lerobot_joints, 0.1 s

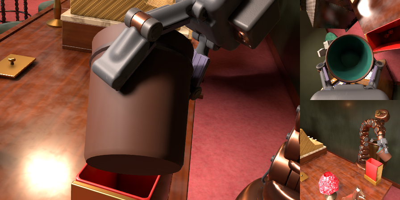R joints -61 0 3 19 -19 20 -84, 391 417 328, 50 49 -71, -36 -63 -69, 82. Torso joints 581. Camera 355 679 470, 8 -88 -47, -98 -15 11
{"j1.pos": -61.2, "j2.pos": -0.1, "j3.pos": 3.3, "j4.pos": 19.2, "j5.pos": -19.3, "j6.pos": 20.2, "j7.pos": -84.4, "grip.pos": 86, "t1.pos": 580.6}

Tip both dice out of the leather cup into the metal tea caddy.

{"j1.pos": -62.5, "j2.pos": 1.5, "j3.pos": 1.9, "j4.pos": 16.9, "j5.pos": -20.3, "j6.pos": 23.6, "j7.pos": -88.0, "grip.pos": 68, "t1.pos": 580.6}
